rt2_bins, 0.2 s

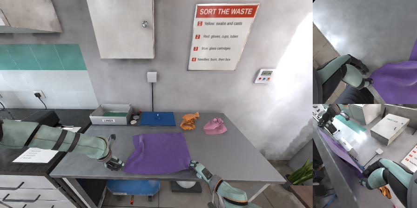R 426 -172 20, 55 37 -75, 62 43 66, 0, tips 13 37 102, 17 45 105, 4 43 104. L 422 200 32, 8 -72 -69, 0 -69 73, 17, tips 12 -24 104, 17 -54 105, 3 -55 105. Base. Head 1 27. Camera 109 2 596, 87 2 -50, 2 -100 0

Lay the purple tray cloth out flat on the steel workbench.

0 128 128 128 128 128 128 255 128 128 128 128 128 128 128 128 128 128 129 128 128 128 128 198 128 128 128 128 128 128 128 128 128 128 128 128 128 128
